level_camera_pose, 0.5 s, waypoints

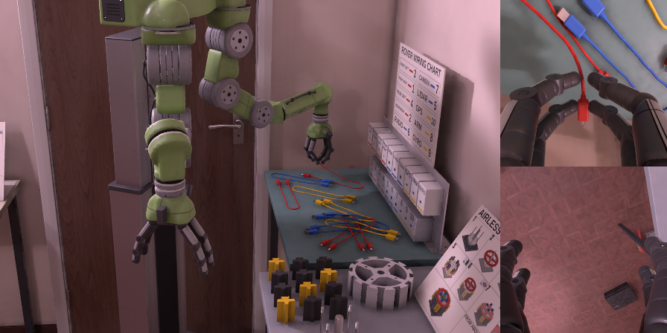R -153 653 1142, 0 100 0, 96 0 -29, 126, tips 18 -74 147, 18 74 147, -18 74 147, -18 -74 147. L 265 846 2236, 0 100 1, -95 0 -31, 6, tips 18 11 147, 18 -11 146, -18 -13 147, -18 13 147. Base. Camera 918, 0 37 93, 100 -1 0
R462663535500600500596500471126t500500500i500500500m500500500r500500500 L566711809500600501405500469006t500500500i500500500m500500500r500500500 B500500500

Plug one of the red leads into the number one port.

L568711807500600501400500506006m500510496r500490496
